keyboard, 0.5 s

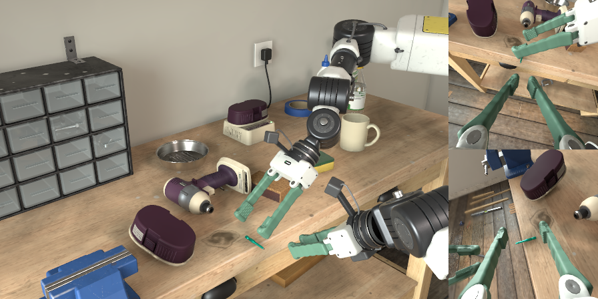R 54 567 850, -62 64 -45, -52 8 85, 70. L 144 574 771, -56 61 56, 71 0 70, 19. Camera 623, -1 43 90, 100 1 0

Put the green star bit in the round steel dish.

R> a2 r8 w9 k9 e16 l5 x10 L> a2 f1 w1
